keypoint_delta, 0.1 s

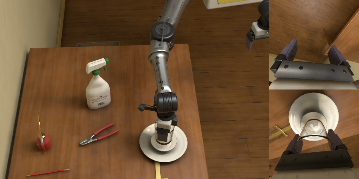R 106 1484 1030, 0 100 0, 23 0 97, 79. L 511 1313 1345, 0 100 0, -98 0 -20, 94. Base. Camera 1593, -1 77 64, 100 1 0

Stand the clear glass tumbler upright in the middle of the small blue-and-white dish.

R500515499503500509498500490 L500500500 B500500500
